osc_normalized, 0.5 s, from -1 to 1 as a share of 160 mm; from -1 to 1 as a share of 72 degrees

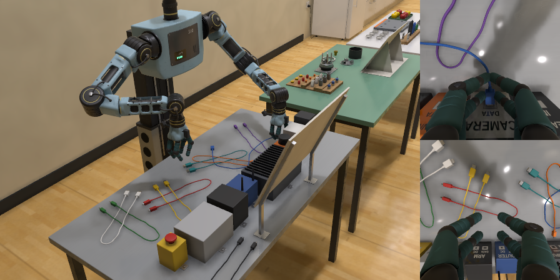R 311 -298 179, 0 0 -100, 0 100 0, 25, tips 19 -21 131, 19 20 131, -19 20 131, -19 -20 131. L 462 232 47, 2 1 -100, 1 100 1, 0, tips 19 5 130, 19 -5 130, -19 -13 131, -19 14 130. Base. Camera 1320 -1343 1051, -55 67 -49, 79 61 -6

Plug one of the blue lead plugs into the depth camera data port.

[-0.003, 0.000, 0.001, 0.000, 0.000, 0.000, 0.56, 0.000, 0.000, 0.000, 0.000, 0.000, 0.000, 0.000, 0.000, 0.000, 0.000, 0.000, 0.000, 0.050, -0.001, -0.001, 0.000, 0.000, 0.000, 1.00, 0.000, 0.000, 0.000, 0.000, 0.000, 0.000, 0.000, 0.000, 0.000, 0.000, 0.000, 0.000, 0.000, 0.000, 0.000]
